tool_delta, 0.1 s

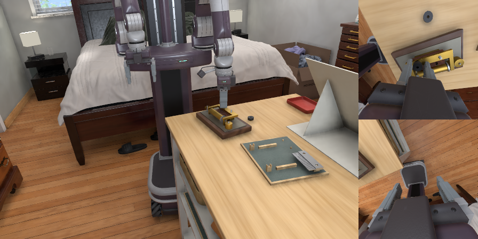R -180 321 1027, 0 100 0, -100 0 -4, 94. L 150 424 963, 0 100 0, -12 0 -99, 32. Base. Camera 505, -3 45 89, 100 7 0

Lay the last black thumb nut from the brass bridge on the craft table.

R500500500 L500500500500500554500 B500500500
